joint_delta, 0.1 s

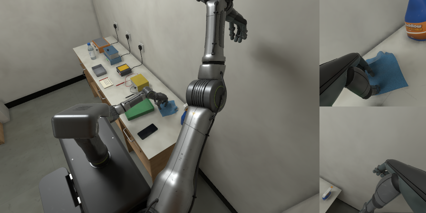R joints 120 -1 36 11 -113 33, 699 121 1628, 0 0 -100, 100 0 0, 114, tips 18 -13 147, 25 124 148, 5 125 149, -15 125 145, -33 123 122. L joints 15 38 80 39 -58 -4, 654 533 869, 2 0 -100, -100 2 -2, 17, tips 20 -30 149, 18 -78 149, 8 -52 88, -12 -48 79, -26 -46 71. Torso joints 878. Camera 76 -340 2038, 35 57 -74, 83 -56 -3

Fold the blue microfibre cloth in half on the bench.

R502500495500503500500t500500500 L498509485499515509501t496501500i500500500m500500500r500500500l501500500
